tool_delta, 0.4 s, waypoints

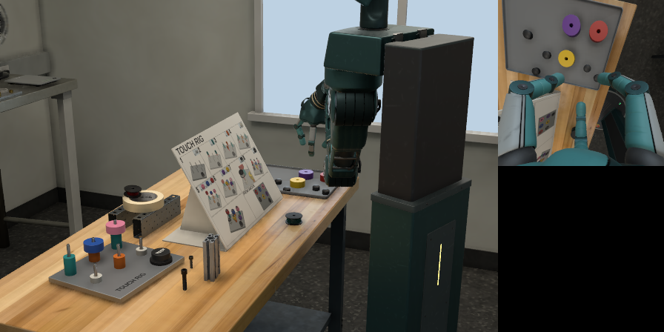R 193 623 2116, -2 97 24, 75 18 -64, 61, tips 0 -39 152, 33 19 153, -33 19 153. Base. Camera 780, 0 31 95, 100 1 0

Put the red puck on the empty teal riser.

R607492590478483516500t500500500i500500500m500500500 B500500500
